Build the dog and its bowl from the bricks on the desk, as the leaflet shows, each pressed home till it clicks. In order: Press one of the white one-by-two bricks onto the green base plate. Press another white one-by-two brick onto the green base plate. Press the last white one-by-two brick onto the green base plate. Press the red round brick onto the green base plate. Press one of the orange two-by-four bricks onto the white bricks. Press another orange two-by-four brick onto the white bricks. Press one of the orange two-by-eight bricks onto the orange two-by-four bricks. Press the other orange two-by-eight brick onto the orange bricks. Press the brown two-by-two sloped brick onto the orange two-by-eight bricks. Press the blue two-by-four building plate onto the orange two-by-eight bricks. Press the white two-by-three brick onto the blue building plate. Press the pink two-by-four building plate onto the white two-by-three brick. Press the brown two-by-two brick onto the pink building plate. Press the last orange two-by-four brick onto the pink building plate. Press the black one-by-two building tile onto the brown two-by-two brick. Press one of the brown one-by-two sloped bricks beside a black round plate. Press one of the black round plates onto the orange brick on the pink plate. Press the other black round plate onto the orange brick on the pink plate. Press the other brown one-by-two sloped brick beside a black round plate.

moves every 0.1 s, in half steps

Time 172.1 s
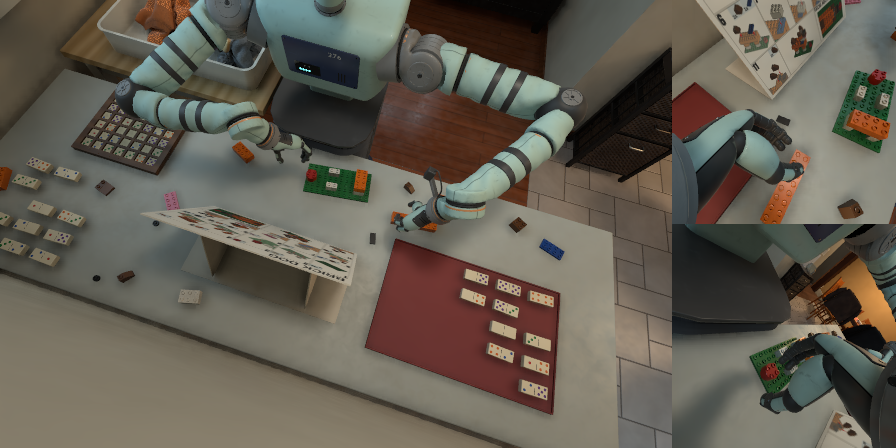C566 R475690378501600497598499520046t513510604i518568605m504568605e384657398 L550688340499577563561450562028t513481604i518441605m504440605e620628373

R422512526506474501500
R428520533504470502500
R431522536501468503500e470498550
R433520535501468503500
R433520535502468501500
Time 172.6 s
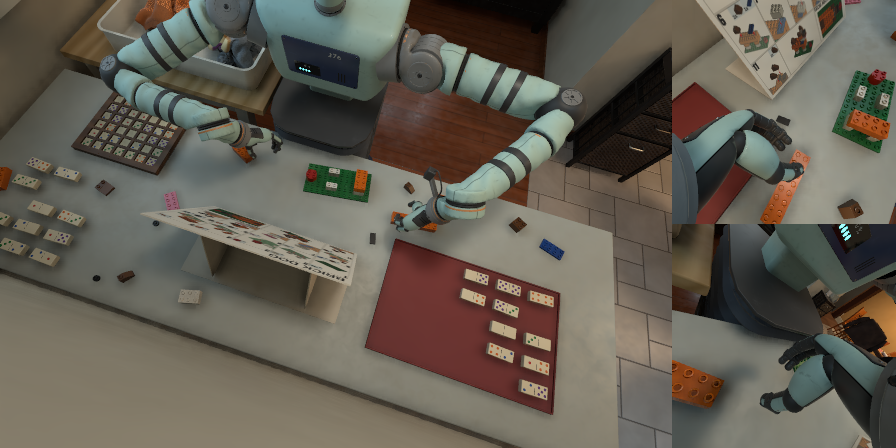C566 R454695387501600500588499547046t513510604i518568605m504568605e374655413 L550687340499577563561450562028t513481604i518441605m504440605e620628373

R433520535502470501500
R434520534501470503500
R440520530499472502500
R457514522500480500500
R474508514502488501500
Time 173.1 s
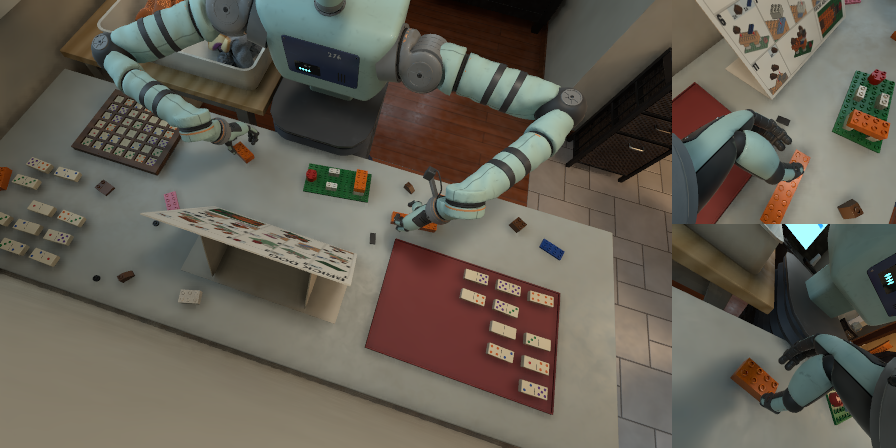C566 R438700395501600500573499568046t513510604i518568605m504568605e368651425 L550687340499577563561450562028t513481604i518441605m504440605e620628373

R487502509501494503500
R496500505
hold
hold
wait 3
R502498501
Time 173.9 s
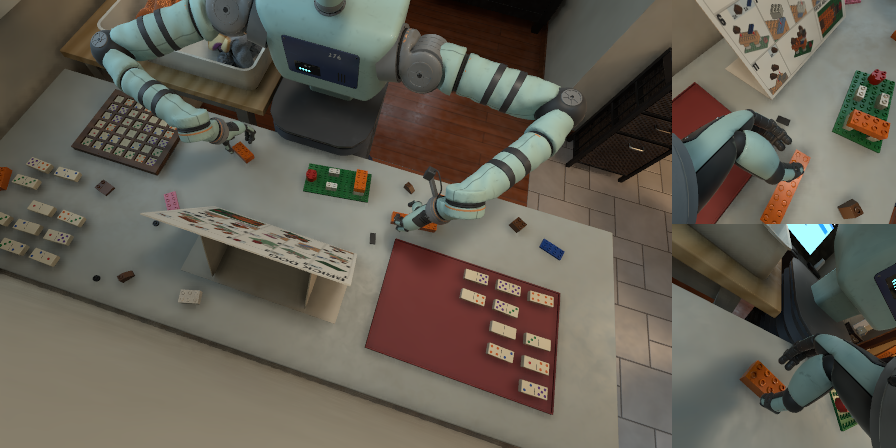C566 R436701396500600501572499570046t513510604i518568605m504568605e368651425 L550687340499577563561450562028t513481604i518441605m504440605e620628373

hold
hold
R499498502
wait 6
R501504503
R500512504
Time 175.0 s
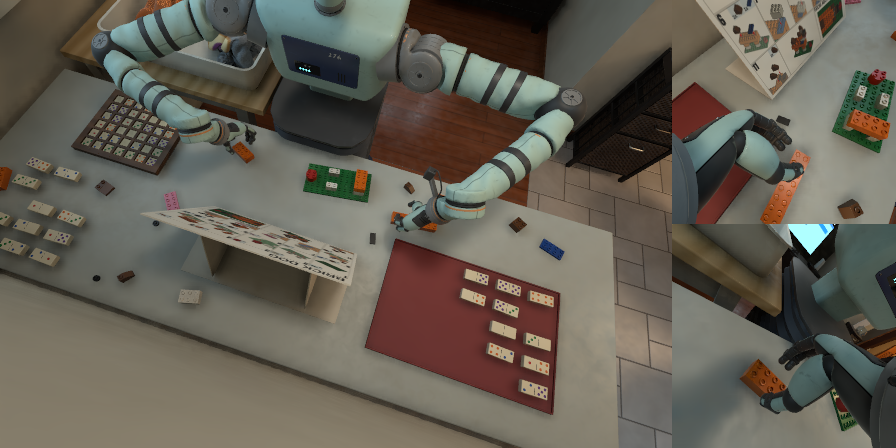C566 R437702396500600501572499570046t513510604i518568605m504568605e368651425 L550687340499577563561450562028t513481604i518441605m504440605e620628373

R500522504
R500530504
R501524503
R501514503498500499500
R501506503
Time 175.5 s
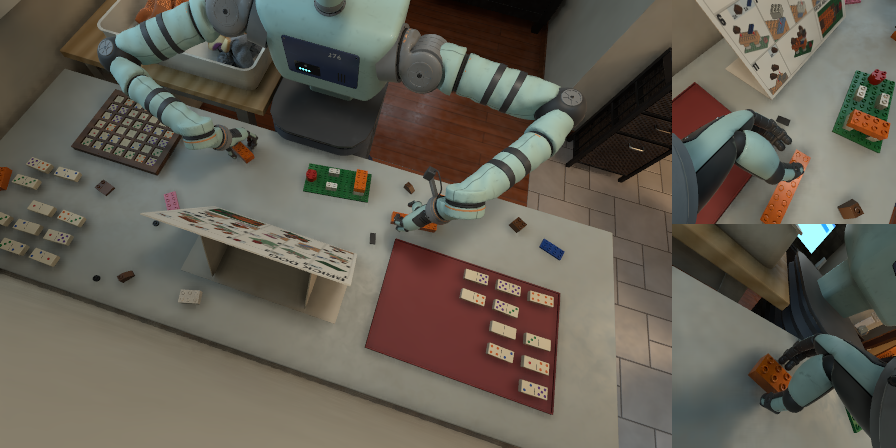C566 R437708396501600501572499570046t513510604i518568605m504568605e369655426 L550688340499577563561450562028t513481604i518441605m504440605e620628373

hold
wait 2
Rt500506500i500495500m500496500
hold
Ri500495500m500496500
Rt500504500i500495500m500496500
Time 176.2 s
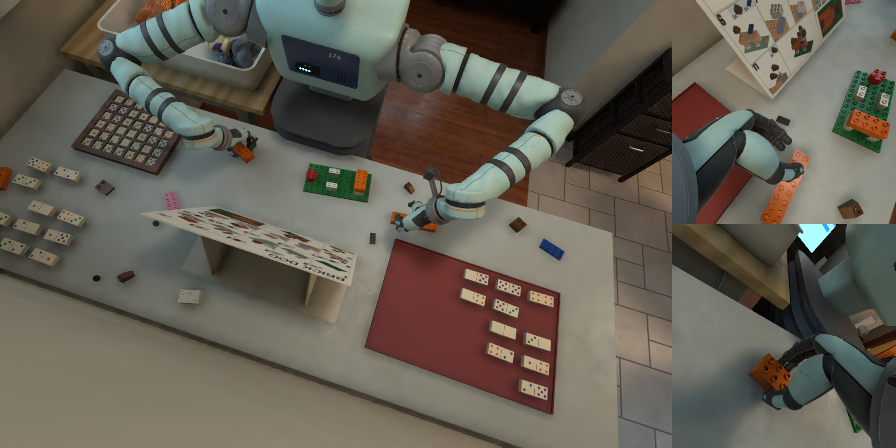C566 R437709396501600500572499570036t513515604i518563605m504564605e369656426 L550687340499577563561450562028t513481604i518441605m504440605e620628373

Rt500504500i500495500m500496500
Ri500496500m500496500
Rt500504500i500496500m500496500
Rt500499500i500501500m500496500
Rt499500500i500499500m500501500
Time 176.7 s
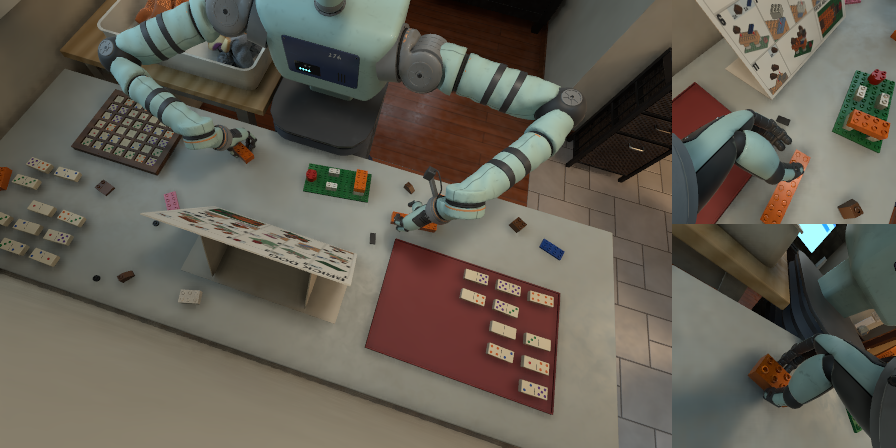C566 R437709396501600500572499570030t513517605i518560605m504559605e369656426 L550687340499577563561450562028t513481604i518441605m504440605e620628373

Rt500507499i500496499m500499500
Rt501514497i500492498m500498499
Rt502517496i499489498m500495499
Rm500495498
Ri499489497m500494498
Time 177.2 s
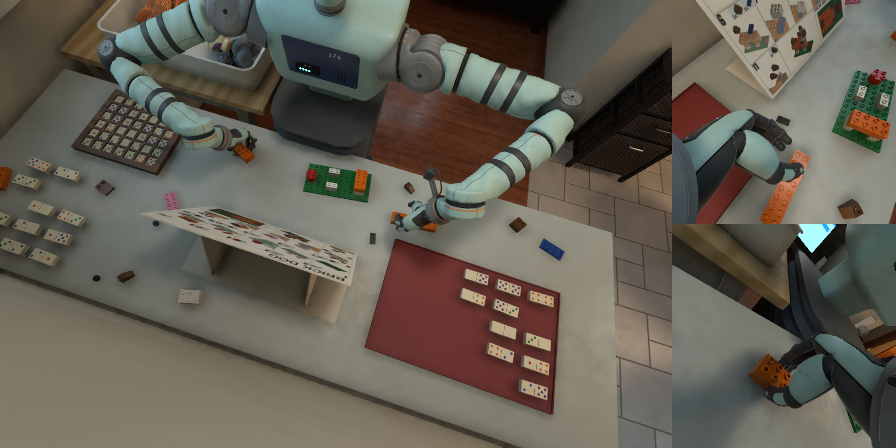C566 R437709396501600500572499570027t513519604i517558606m504559605e369656426 L550687340499577563561450562028t513481604i518441605m504440605e620628373

hold
Rt501516496i500489497
hold
hold
R499486502
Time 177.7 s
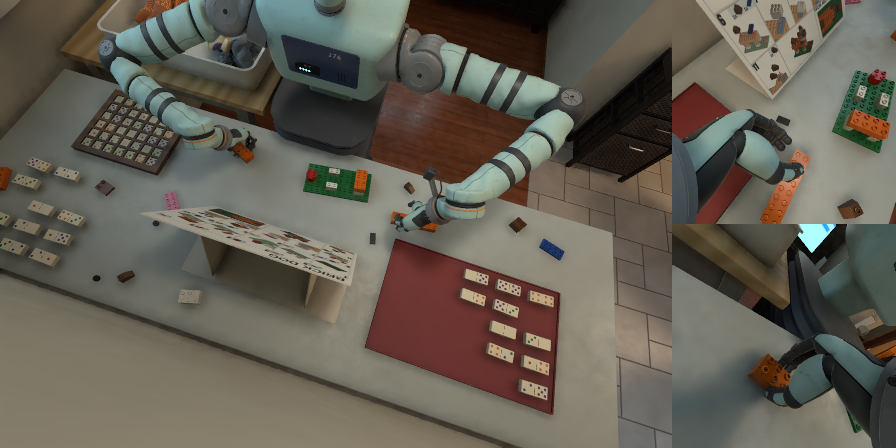C566 R437708396501600500572499570027t513519604i518558605m504559605e369656426 L550688340499577563561450562028t513481604i518441605m504440605e620628373

R499472502
R501450503
R504432500
R518436495500508500500
R537452491500516500500
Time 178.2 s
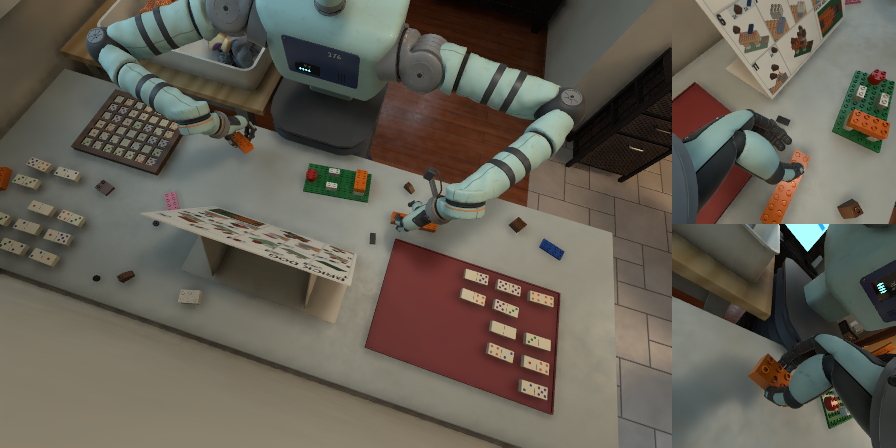C566 R440694395500600500575500567027t513519604i518558605m504559605e368648424 L550687340499577563561450562028t513481604i518441605m504440605e620628373

R556472484503522499500
R572488478501528498500
R577494476501532498500
R577496476501532498500
R578496478498532499500e538534447
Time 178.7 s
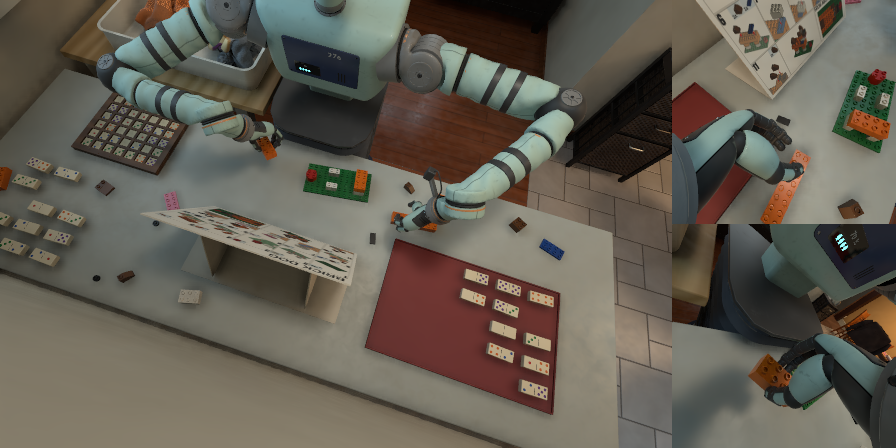C566 R459692388500600501590499544027t512519604i518558605m504559605e375653410 L550688340499577563561450562028t513481604i518441605m504440605e620628373

R581496477498532499500
R579496477499532497500
R577494476499532497500
R576496478499532497500
R579498477499532497500
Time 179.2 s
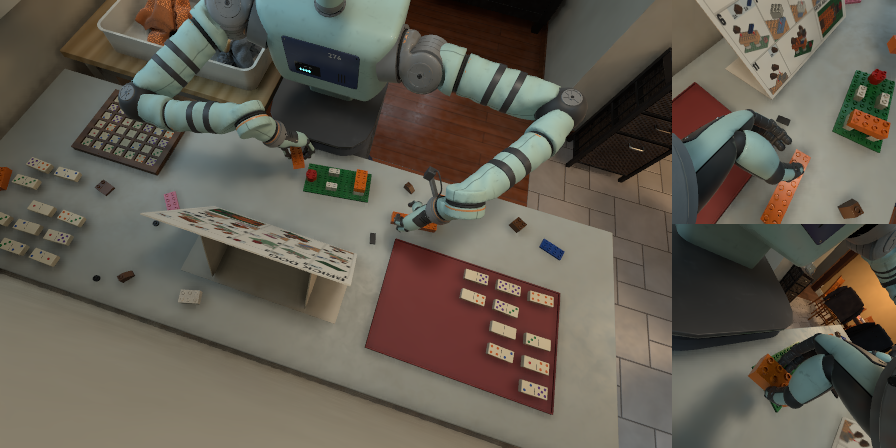C566 R481691381500600502599499516027t512519604i518558605m504559605e387659394 L550688340499577563561450562028t513481604i518441605m504440605e620628373

R579498477498532499500e563520454
R579496477498534499500
R579496477499534497500
R574502479499530497500
R553520485498522499500
